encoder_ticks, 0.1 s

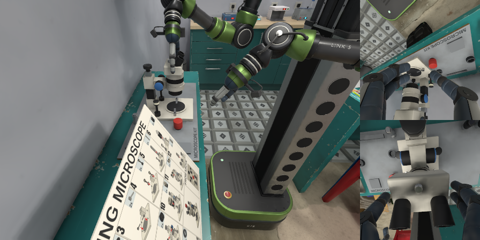R joints -21 10 113 39 -103 126, 466 -2 1026, 0 1 -100, 1 -100 -1, 114, tips 0 -66 145, 12 65 147, -12 65 147. L joints -24 -47 140 -37 -60 -85, 296 168 960, 38 -31 -87, 64 77 0, 36, tips 0 27 145, 12 -26 146, -12 -26 147. Torso joints 714. Base. Camera 394 696 1279, 6 -78 -62, -100 -6 -2
1813,2167,3329,2489,873,3484,114,0,-66,145,12,65,147,-12,65,147,1772,1508,3645,1626,1366,1082,36,0,27,145,12,-26,146,-12,-26,147,714,0,0,2048

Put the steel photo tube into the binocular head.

1810,2185,3351,2493,842,3504,114,0,-66,146,12,65,147,-12,66,147,1772,1508,3645,1626,1366,1082,38,0,28,146,12,-27,146,-12,-27,146,714,0,0,2048
